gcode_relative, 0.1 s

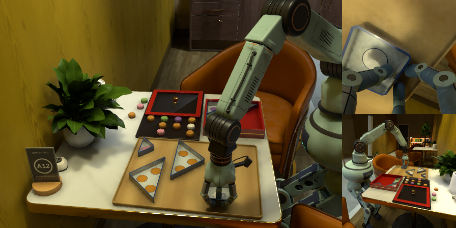R 296 449 777, 0 0 -100, -15 99 0, 20, tips 0 -18 147, 15 9 147, -16 9 147. Base. Camera 184 1243 1538, 26 -82 -50, -96 -29 -2

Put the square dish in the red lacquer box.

G91 G1 X0.0 Y0.0 Z0.0 A0.0 B0.0 C0.0 S10.5
M100 (thumb) 0.0 1.8 0.0
M100 (index) -1.8 -1.0 0.0
M100 (middle) 1.4 -1.2 0.0
